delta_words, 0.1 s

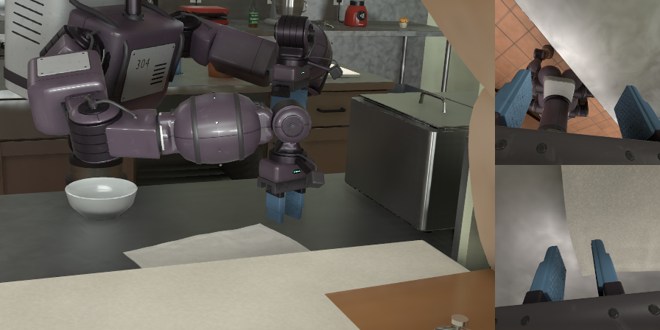R 88 470 1331, 0 100 0, -80 0 -60, 32. L 108 347 1675, 0 100 0, -43 0 -90, 94. Camera 521, 1 28 96, 100 -4 0

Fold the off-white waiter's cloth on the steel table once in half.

R right 6 down 9 near 8 L right 0
